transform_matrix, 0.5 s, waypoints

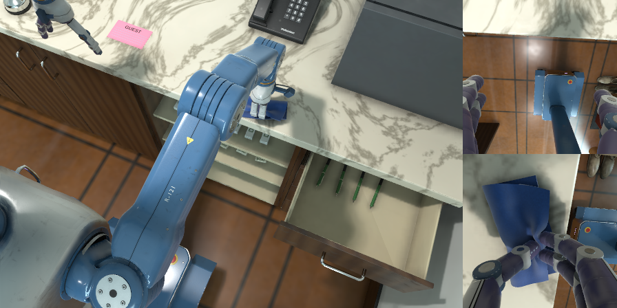R 653 -260 235, -5 -2 -100, -99 -13 5, 0, tips 0 -9 146, 12 7 148, -12 6 147. L 546 225 422, 0 0 -100, 0 -100 0, 126, tips 0 75 145, 12 -74 147, -12 -74 147. Camera 108 -401 1208, 36 15 -92, 40 -92 0
right matrix: 0.136 -0.990 -0.048 0.653 -0.991 -0.135 -0.019 -0.260 0.012 0.050 -0.999 0.235; gripper: 0.000; thumb: 0.000 -0.009 0.146; index: 0.012 0.007 0.148; middle: -0.012 0.006 0.147
left matrix: 1.000 0.000 -0.003 0.546 0.000 -1.000 0.000 0.225 -0.003 0.000 -1.000 0.422; gripper: 0.126; thumb: 0.000 0.075 0.145; index: 0.012 -0.074 0.147; middle: -0.012 -0.074 0.147

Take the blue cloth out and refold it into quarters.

right matrix: 0.176 -0.983 -0.046 0.669 -0.984 -0.175 -0.023 -0.257 0.015 0.049 -0.999 0.261; thumb: 0.000 0.002 0.142; index: 0.012 -0.003 0.144; middle: -0.012 -0.002 0.144
left matrix: 1.000 0.000 -0.002 0.546 0.000 -1.000 0.000 0.225 -0.002 0.000 -1.000 0.422
